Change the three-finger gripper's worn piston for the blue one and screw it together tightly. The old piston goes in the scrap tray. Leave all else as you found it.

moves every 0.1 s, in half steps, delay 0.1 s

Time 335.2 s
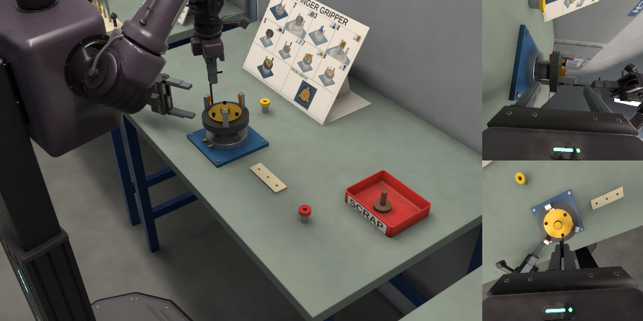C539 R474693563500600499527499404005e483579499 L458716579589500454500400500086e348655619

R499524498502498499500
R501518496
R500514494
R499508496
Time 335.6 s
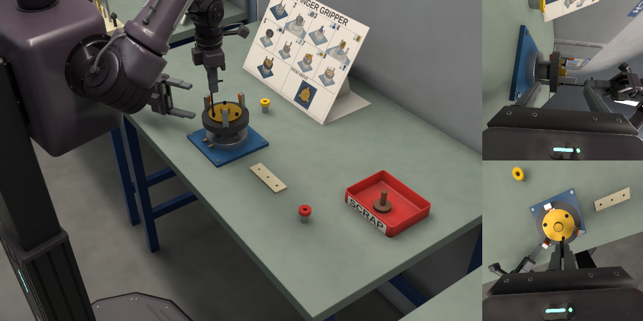C539 R475698563500600500528500404005e484581501 L458716579589500454500400500086e348655619

hold
hold
hold
hold
R498500494500550500500e532528495
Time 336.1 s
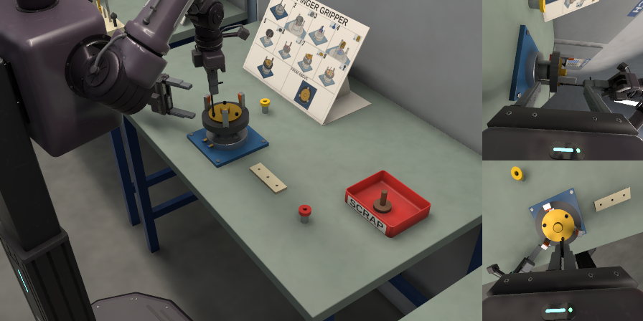C539 R475698563500600500528500404005e484582501 L458716579589500454500400500086e348655619

R500500492500600500500
R500500492501616502500
R498500492502618501500
R496500493502618501500
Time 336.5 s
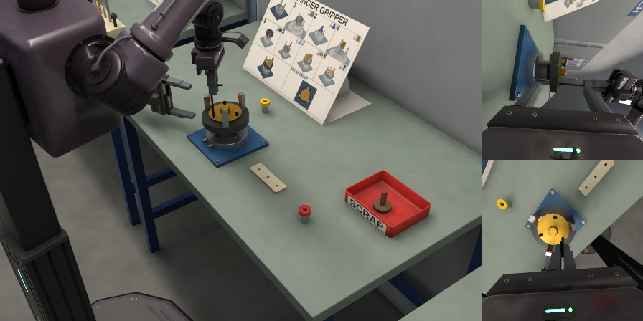C539 R475698562500600499460499408005e492589499 L458716579589500454500400500086e348655619

R496500493502616501500
R495500495501616502500
R495500495500618500500e519526501
R493500498500618500500
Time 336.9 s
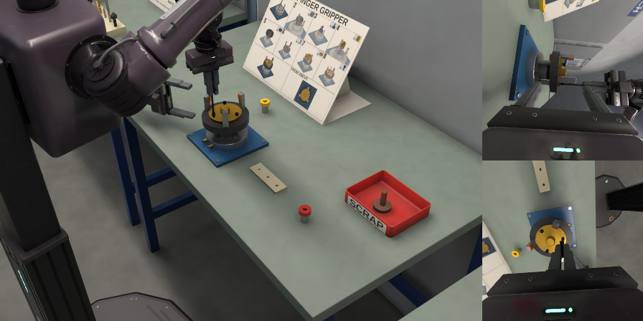C539 R474698561500600499404500474005e498595498 L458716579589500454500400500086e348655619

R493500498502616499500
R494500500502616499500e513528502
R496500501502618499500e507516502
R496500501502616499500
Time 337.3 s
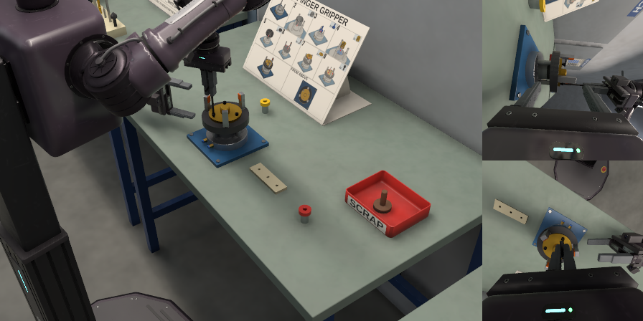C539 R472698561500600499419501559005e500600498 L458716579589500454500400500086e348655619

R497500503502616499500e509522504
R499500502500618500500
R501500504500618500500e504516507
R501500502502616499500e495496505
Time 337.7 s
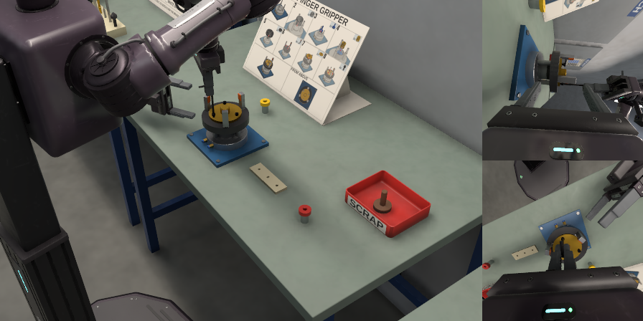C539 R472698562500600499495501600005e502605499 L458716579589500454500400500086e348655619

R501500502502616499500e495496505
R502500501500616500500e497502505
R504500501500618500500e497502505
R504500501500618500500e497500505
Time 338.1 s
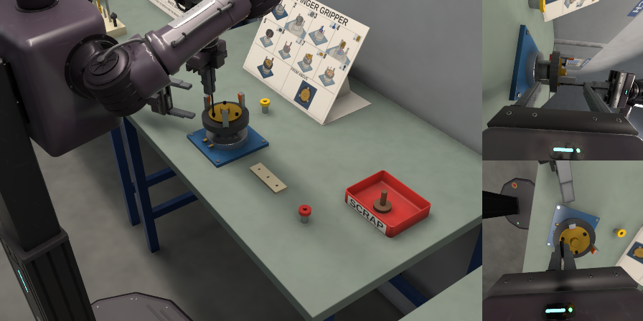C539 R472698563500600500574500567005e501604499 L458716579589500454500400500086e348655619

R506500498500616500500e497500505
R506500498500616500500
R505498496500608500500
R503492497500568500500
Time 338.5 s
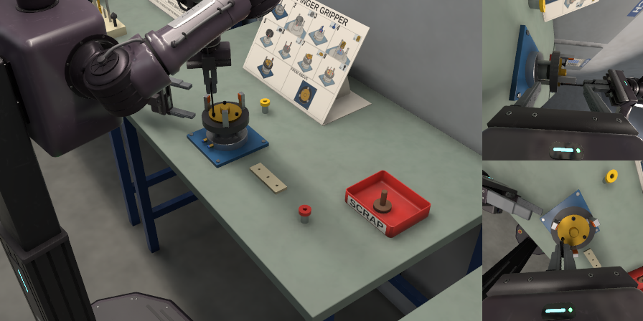C539 R473698564500600500599500486005e503606499 L458716579589500454500400500086e348655619

R501486496500516500500
R497488497502454499500
R493494498502408499500
R493498496500388500500
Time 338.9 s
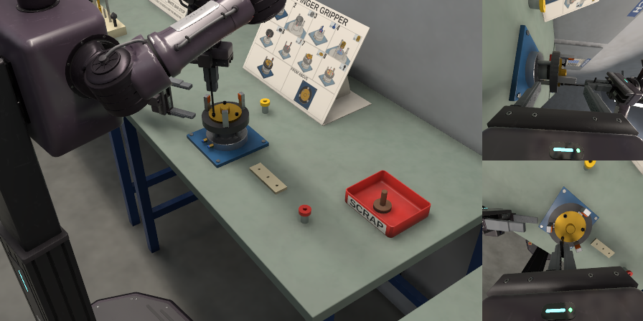C539 R473697564500600500600500502005e502605499 L458716579589500454500400500086e348655619

R495498495500384500500e485476506
R494500493500384500500
R496498493500384500500
R498498492500384500500e484472501
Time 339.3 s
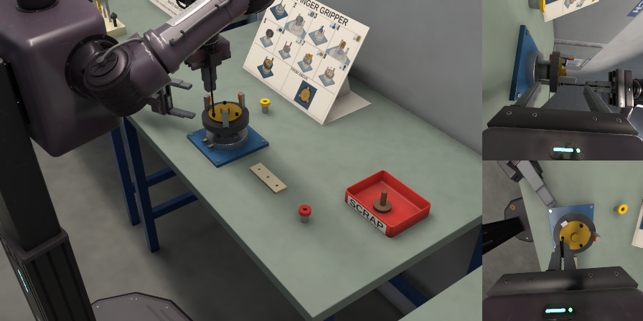C539 R472697563500600500570500571005e500600499 L458716579589500454500400500086e348655619

R497498490500384500500e482470501
R497498490502384499500e483472499
R502498491502384499500e485474498
R502498491500384500500e484476501
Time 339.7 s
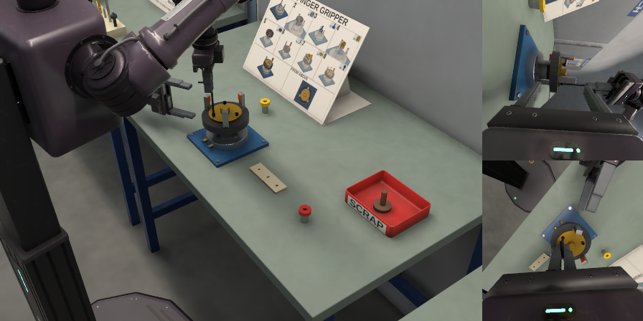C539 R472697562500600500489500599005e496593498 L458716579589500454500400500086e348655619

R502500493500384500500e480476502
R504500493500384500500
R504498493500384500500
R505498495500384500500e476472503
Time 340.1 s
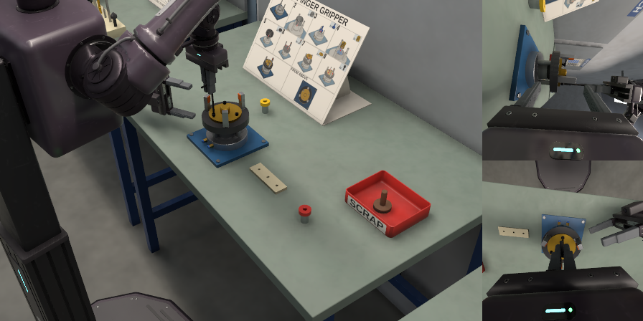C539 R472697561500600500417500555005e492588498 L458716579589500454500400500086e348655619

R505498496500384500500
R506498498501384502500
R506500498501384502500e497498503
R506498498500384500500e507508502
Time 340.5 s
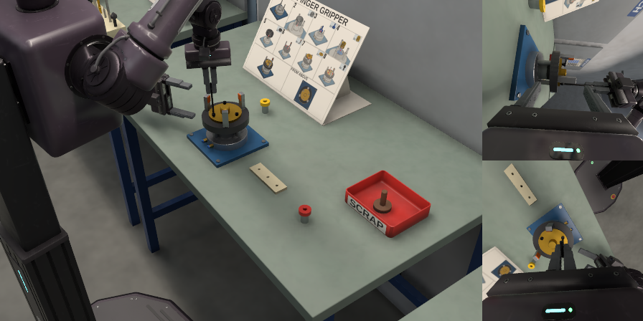C539 R474697561500600500405500470005e488583499 L458716579589500454500400500086e348655619

R506498500500384500500e507510504
R504498501500384500500e504508505
R501498502500384500500e505510505
R499500502500384500500
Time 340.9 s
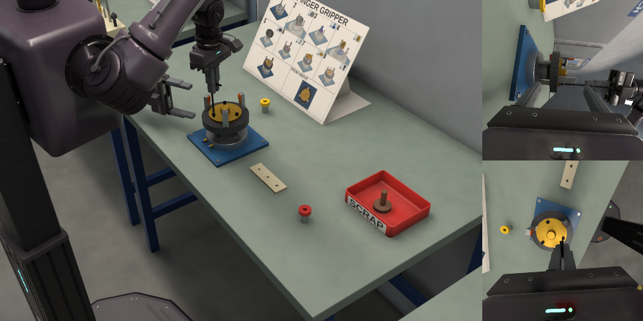C539 R475697562500600500462500407005e489585499 L458716579589500454500400500086e348655619

R499500502500392500500
R500500500500432500500
R499502498500476500500
R501506498
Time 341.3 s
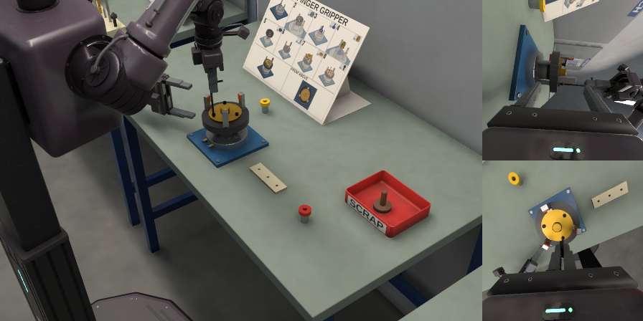C539 R475697563500600499524499403005e486583500 L458716579589500454500400500086e348655619

R501510498
hold
R499502496502500499500
R499498496
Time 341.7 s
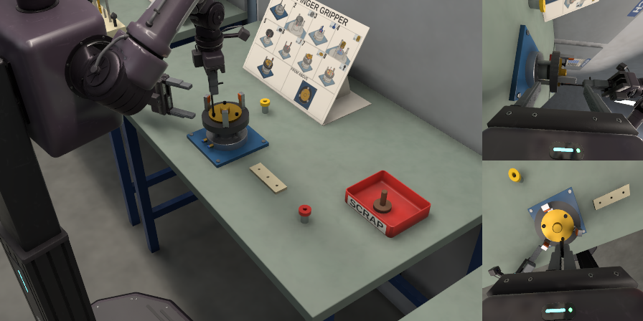C539 R475699563500600499525499403005e486584501 L458716579589500454500400500086e348655619

hold
R499498498500508500500
R501500496500548500500
R500500492501592502500
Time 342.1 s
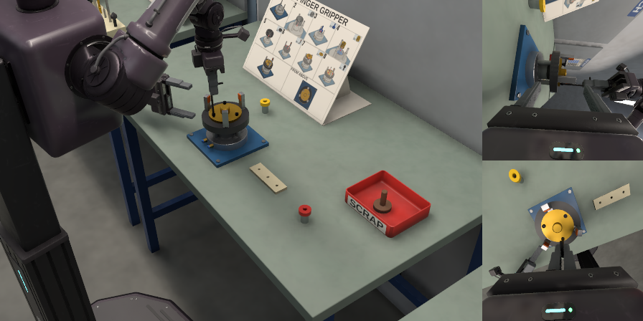C539 R475699563501600499518499402005e487584501 L458716579589500454500400500086e348655619

R500500492502614501500
R498498492502616499500
R496498493500616500500
R496500493501616502500
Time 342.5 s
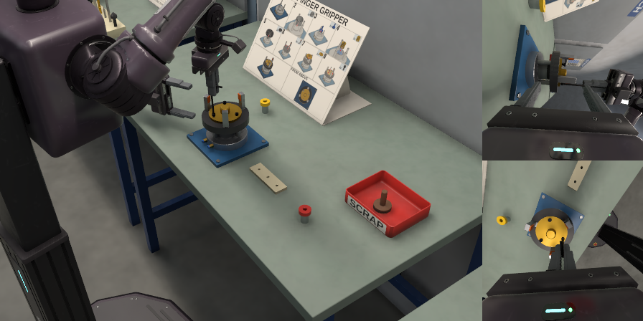C539 R474699561500600500439500421005e494591499 L458716579589500454500400500086e348655619

R494500493502616501500e520526498
R495500495502616499500
R493500498500616500500
R494500500501616502500
